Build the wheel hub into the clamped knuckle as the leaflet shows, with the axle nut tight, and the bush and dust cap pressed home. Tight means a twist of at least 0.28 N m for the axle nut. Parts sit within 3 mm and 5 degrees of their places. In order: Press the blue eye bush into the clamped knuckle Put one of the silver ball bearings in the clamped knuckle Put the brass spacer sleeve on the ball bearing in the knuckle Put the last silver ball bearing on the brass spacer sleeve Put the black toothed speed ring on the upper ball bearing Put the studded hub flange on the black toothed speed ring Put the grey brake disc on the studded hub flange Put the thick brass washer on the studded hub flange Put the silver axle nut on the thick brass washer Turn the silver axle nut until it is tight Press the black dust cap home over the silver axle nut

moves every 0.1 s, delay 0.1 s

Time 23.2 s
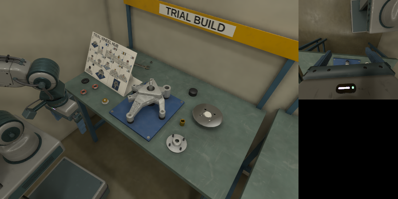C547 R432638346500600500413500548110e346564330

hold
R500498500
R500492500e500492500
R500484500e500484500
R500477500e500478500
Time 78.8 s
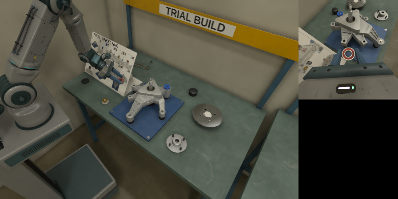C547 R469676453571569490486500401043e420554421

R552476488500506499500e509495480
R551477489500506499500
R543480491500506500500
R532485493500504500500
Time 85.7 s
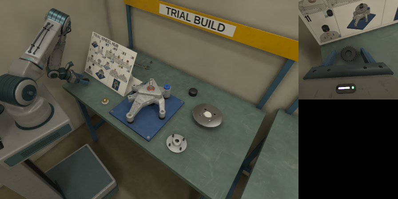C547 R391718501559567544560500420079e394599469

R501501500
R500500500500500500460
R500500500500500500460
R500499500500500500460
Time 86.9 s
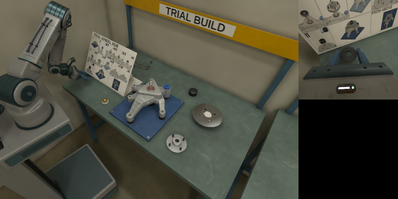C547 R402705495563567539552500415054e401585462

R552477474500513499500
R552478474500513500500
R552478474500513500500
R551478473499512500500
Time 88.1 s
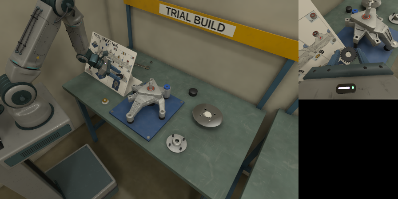C547 R465678463574567501501500400054e420558426

R550478474500513499500
R550478475500512500500
R548478475500512500500
R545479476500511500500e508496482
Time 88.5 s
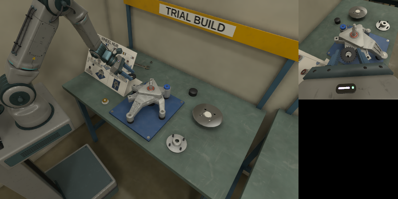C547 R485669452573567488484500401054e422554418

R535484481500509499500
R524489487500506499500
R512494494500503500500
hold
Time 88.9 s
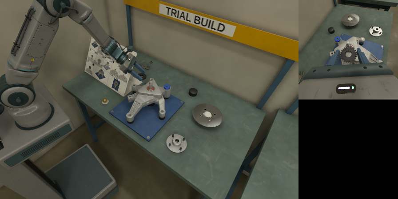C547 R496664446572567481475500403054e424554414

hold
hold
R511500497
R523501494
R530502492
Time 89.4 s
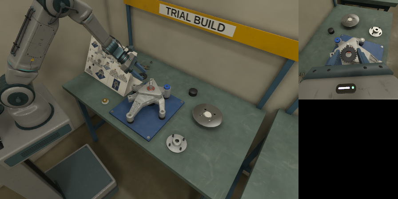C547 R500664445572567481474500403054e426555413

R528504493
R517509496
R507515498
R501517500
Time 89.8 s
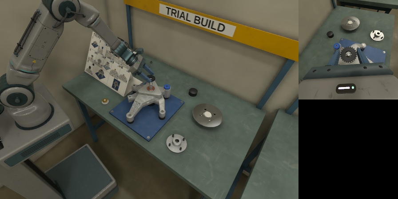C547 R508667443572567481474500403054e430559413

R500518500
R500520500
R500523500
R499523500
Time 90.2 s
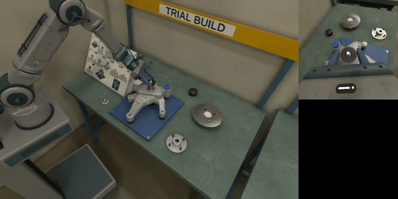C547 R508675443572567481474500403054e434564416

R499520500
R500512500
hold
hold
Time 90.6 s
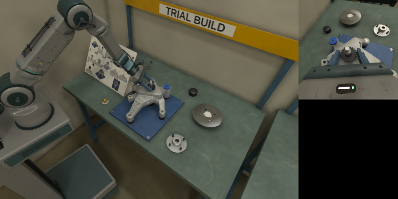C547 R508682443572567481474500403054e437567418

hold
R500500500500500500525
hold
hold
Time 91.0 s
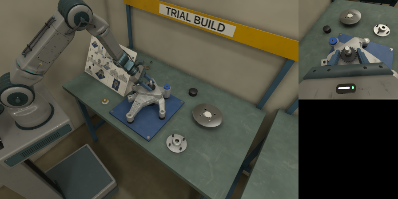C547 R508682443572567481474500403079e437567418

hold
R498494500
R496483501e493489493
R495468499500500500491e486479488
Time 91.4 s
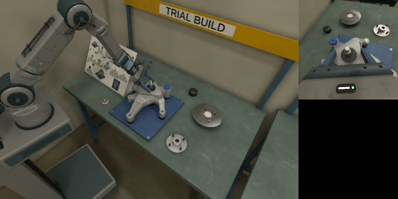C547 R507678443572567481475500403079e435565417

R496457494e479471483
R502460482500501500500e480472479
R511474465500502501500e490481476
R520489453500503501500e499490475
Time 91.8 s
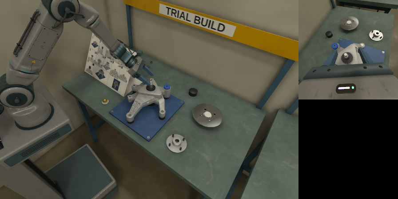C547 R508664436571567480473500404070e429555409

R524497448
R524500449500502501500
R524500449500502501500
R524502449500502501500
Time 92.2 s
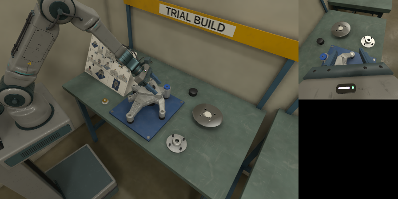C547 R518664415570568478470500404070e431554400

R523507449501502501500
R522515452501503501500
R521525456
R519534461500502500500
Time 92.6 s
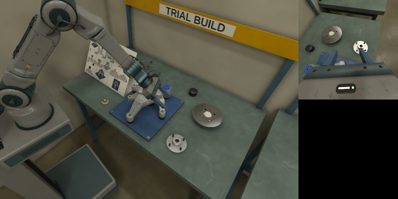C547 R527669396568569477467500405070e437558392

R516540465500503501500
R514544470e531532481
R512547473500502501500e530536479
R511548475501502500500e528538480
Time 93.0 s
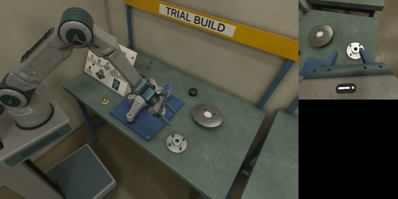C547 R533687382566570474464499407070e449571385

R511546476501502500500e524538484
R509538481500502500500e519532486
R506528485e513524489
R504516491500501500500
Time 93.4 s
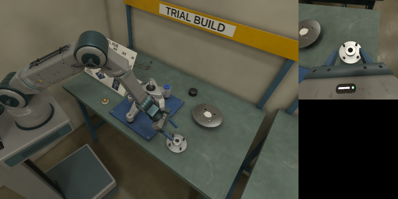C547 R537703374565570473462500408070e457584379

hold
hold
hold
R500500500
R502505499
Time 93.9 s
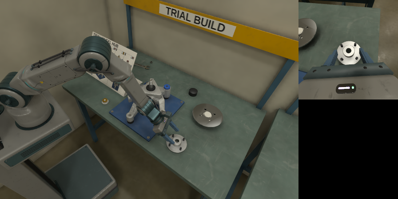C547 R537705373565571472461500408070e458586379

R506513497
R510519496
R511520495
R508516496
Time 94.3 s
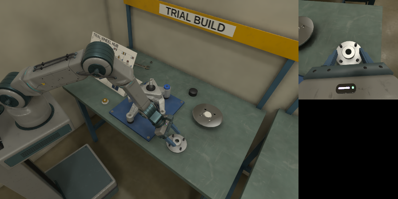C547 R540711372565571472461500408070e461592378

R505510497
R503505499
hold
hold
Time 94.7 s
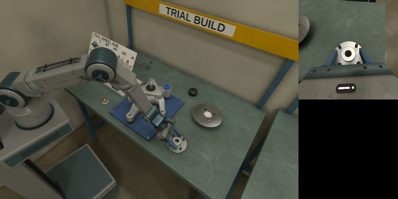C547 R542714371565571472461500408070e462595378

R500500500500500500460
R500500500500500500460
R500500500500500500460
R499500500500500500490
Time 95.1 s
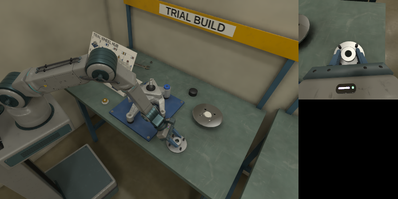C547 R542714371565571472461500408048e462595378

R499498500500500500490
R499488500500500500490
R499475501
R498457507501497501500
R493446515501494502500
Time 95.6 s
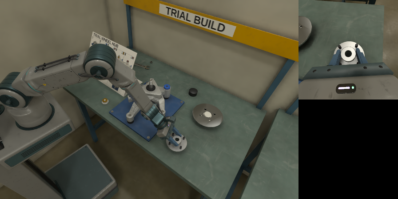C547 R541707372564572474463500407048e459588379

R491443521501492504500
R490445525502491504500
R489448528502489504500
R487450531502487504500
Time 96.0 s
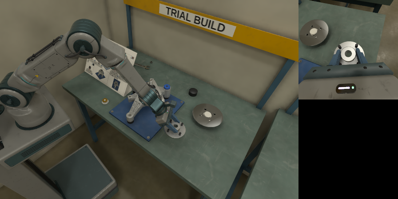C547 R537686381562577484475501403048e448570385

R486453535502485505500
R485455538503484504500
R485457540503482503500
R484460539503482502500
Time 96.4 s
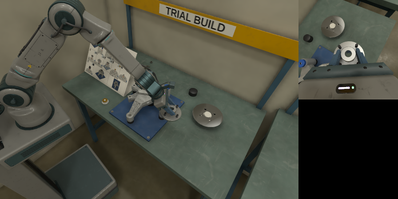C547 R532669396559581501497503400048e436558397

R484464539502481501500
R484468538502481499500
R483472537502481498500
R482474535503481498500
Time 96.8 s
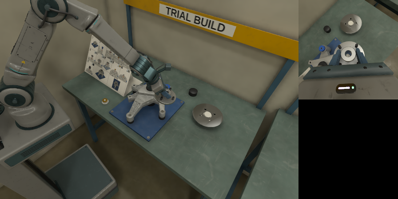C547 R525657412556581518523506403048e427550396

R481478535502481498500
R481482533502481497500e492491480
R481486532502482495500e496494477
R481490529502482495500
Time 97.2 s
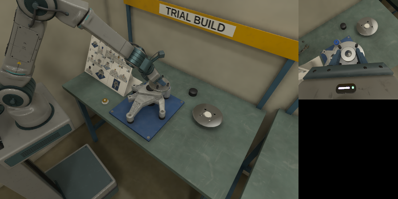C547 R518651426552578535548507412048e423546389

R478499529501482494500
R479506528501482494500
R481511521501485495500
R485512516502488496500
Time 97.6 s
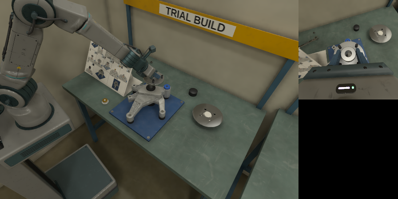C547 R511653437548574547567503426048e427548378

R486513514501490496500
R487512512501491496500
R489510511500492496500
R493505506
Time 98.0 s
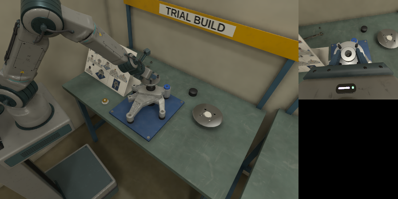C547 R506659442545571554576500435048e431551378

hold
hold
hold
R498497500501500499500
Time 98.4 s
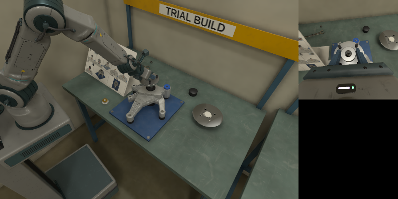C547 R505660442545571554577500436048e431551378

hold
R501498502
R507501508
R510506510
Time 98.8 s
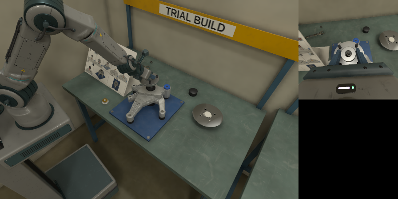C547 R507661444545571554577500436048e432552380

R506512507
R501514502
R498515499
R499515499
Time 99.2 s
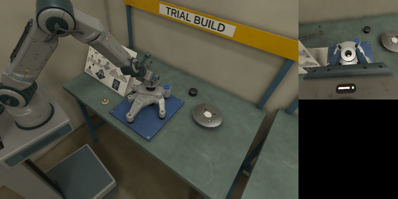C547 R508667446545571554577500436048e436556385

R499516499
R499516499
R500517499e508510514
R499515499e506509515
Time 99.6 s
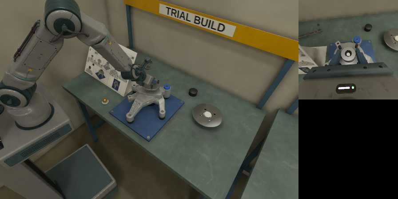C547 R508672446546569556577500437048e439558389

R499516498e505508511
Re505508506
hold
hold
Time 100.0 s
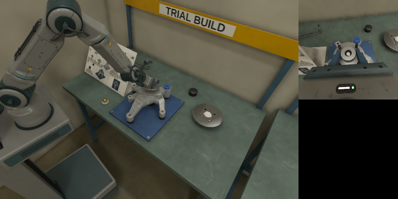C547 R508673446546568556578499437048e439559391

R499511498499501502500
R499510499
R499506499500501501500
R499503499501500499500
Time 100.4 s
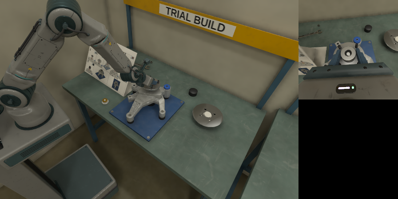C547 R508673446547568556577499437048e439559391

R499499499503500498500
R499494499503500498500
R499490499503500498500
R499491499502500498500e496497506
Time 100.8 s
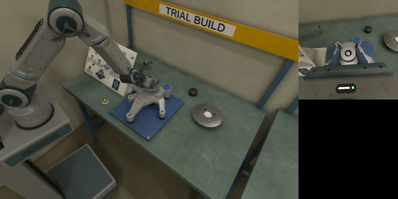C547 R508672446548565559577500437048e438559391

R499494499502500498500e496498509
Re497499508
R498496499
hold
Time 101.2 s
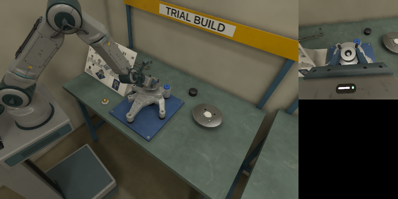C547 R508671445549563560577499437048e437558394

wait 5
R498497500
hold
hold
R498498499
R498500499
R498503499
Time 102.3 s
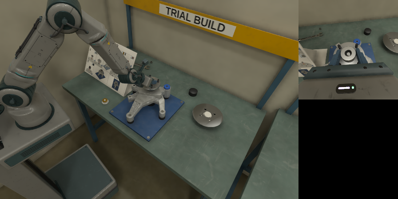C547 R508672446550563560577499437048e437558394

R498505499
R498504499
R498503499
R498503499
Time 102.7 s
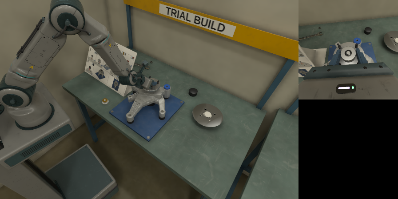C547 R508674446550563560577499437048e439560395

R498504499e502505506
R498504499e502505508
R498504499e501504508
R498503499e502504506
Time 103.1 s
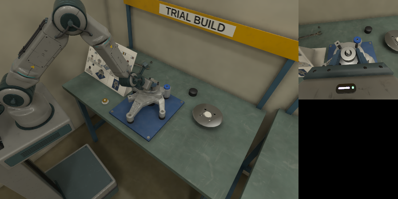C547 R508677446550563560577499437048e440562398

hold
hold
hold
R499501500500500500522
hold
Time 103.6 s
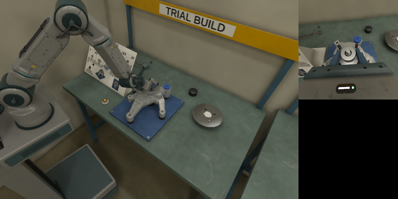C547 R508678446550563560577499437048e440562399

hold
R499501499500500501500
R499498499
R498487497
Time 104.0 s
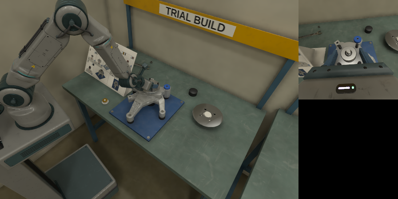C547 R508678446549563560578499437070e440562399

R498474495500500500510
R500461490501501500500
R507457485504503502500
R521467479513511505500
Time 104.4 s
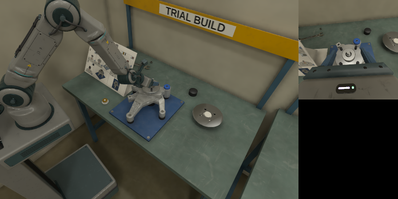C547 R508666443550562560577500436080e432554393

R535481476521518509500
R546492473526521511500
R549496472527521511500
R550498469527522511500e525524473
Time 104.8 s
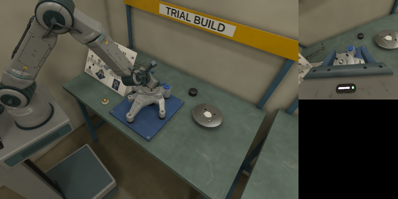C547 R522659433558551564558529424080e439558384

R550500470527523511500e524526474
R548508470527523510500e525530477
R544517472527523510500e526535482
R538527476527523511500e526539485
